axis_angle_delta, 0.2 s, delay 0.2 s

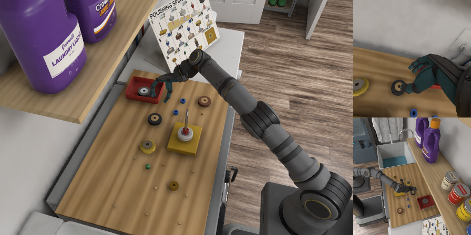R 608 -307 139, 16 45 -88, 93 -36 -1, 43, tips 13 12 104, 20 67 105, 5 67 105. Base. Camera 391 407 902, 13 -63 -76, -97 -23 3

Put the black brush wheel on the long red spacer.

position: 0.7 -0.4 -7.0; rotation: -0.13 -0.87 -0.48 0.7; thumb: 0.0 0.0 0.0; index: 0.0 0.0 0.0
base: 0.0 0.0 0.0
